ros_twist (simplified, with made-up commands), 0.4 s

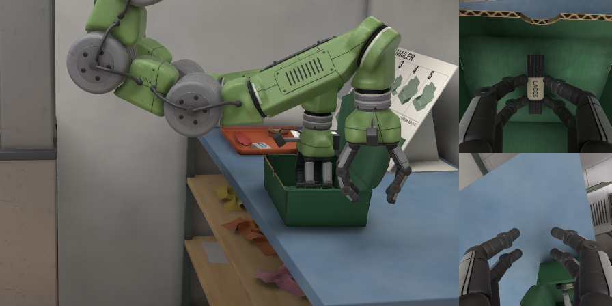R 465 -313 125, 11 0 -99, -92 38 -10, 45, tips 18 -30 147, 18 31 146, -18 31 146, -18 -30 147. L 457 -32 20, 0 0 -100, 9 100 0, 21, tips 18 18 146, 18 -19 146, -18 -18 146, -18 19 146. Base. Camera -69 -1469 531, 22 94 -27, 97 -22 5

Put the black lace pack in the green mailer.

right_twist: {linear: {x: 0.000, y: 0.000, z: 0.000}, angular: {x: 0.00, y: 0.00, z: 0.00}}
right_gripper: {position: 0.045}
right_thumb: {thumb_x: 0.000, thumb_y: 0.000, thumb_z: 0.000}
right_index: {index_x: 0.000, index_y: 0.000, index_z: 0.000}
right_middle: {middle_x: 0.000, middle_y: 0.000, middle_z: 0.000}
right_ring: {ring_x: 0.000, ring_y: 0.000, ring_z: 0.000}
left_twist: {linear: {x: 0.000, y: -0.001, z: -0.002}, angular: {x: 0.00, y: 0.00, z: 0.00}}
left_gripper: {position: 0.031}
left_thumb: {thumb_x: 0.000, thumb_y: 0.031, thumb_z: 0.004}
left_index: {index_x: 0.000, index_y: -0.033, index_z: 0.005}
left_middle: {middle_x: 0.000, middle_y: -0.036, middle_z: 0.007}
left_ring: {ring_x: 0.000, ring_y: 0.035, ring_z: 0.006}
cmd_vel: {linear: {x: 0.000, y: 0.000}, angular: {z: 0.000}}
